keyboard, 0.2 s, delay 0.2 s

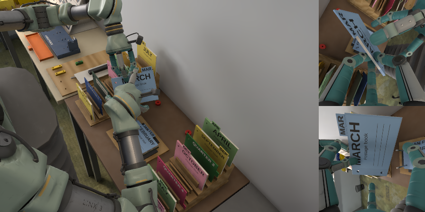R -66 628 648, 1 54 84, -22 82 -53, 138, tips 0 -77 147, 67 38 147, -67 38 147. L -83 609 704, 26 82 -51, 0 -53 -85, 0, tips 0 12 146, 5 -4 146, -5 -4 146. Base. Camera 870, 4 73 68, 100 -5 0

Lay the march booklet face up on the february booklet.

R> f3 w5 L> z29
